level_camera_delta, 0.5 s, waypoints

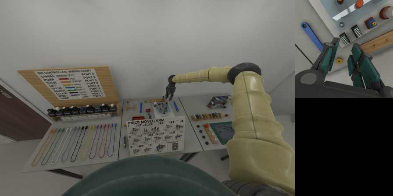R 230 744 750, -1 100 -1, -78 0 63, 31. Base. Head -5 45. Camera 855, 0 71 71, 100 0 0

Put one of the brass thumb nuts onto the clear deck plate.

R539511543500564500504 B500500500
